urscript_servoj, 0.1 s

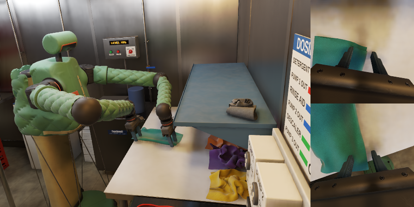R joints 97 34 -115 133 -112 68 -68, 549 -31 920, 19 8 -98, -13 -98 -11, 48. L joints 81 20 -92 97 68 -88 70, 784 -67 921, 21 8 -98, -13 -99 -11, 48. Torso joints 704. Base. Camera 1104 -1336 1646, -29 89 -34, 96 28 -8
servoj([1.6984, 0.5936, -1.9988, 2.3144, -1.9613, 1.1951, -1.1931]) # right
rq_move(144) # right
servoj([1.4166, 0.3533, -1.6059, 1.6936, 1.1859, -1.5308, 1.2169]) # left
rq_move(144) # left
set_torso([0.704])
set_base([0.000, 0.000, 0.0000])

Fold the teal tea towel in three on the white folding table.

servoj([1.6950, 0.5924, -2.0001, 2.3112, -1.9649, 1.1939, -1.1935]) # right
servoj([1.4139, 0.3534, -1.6070, 1.6909, 1.1833, -1.5283, 1.2151]) # left
set_base([0.000, 0.000, 0.0001])
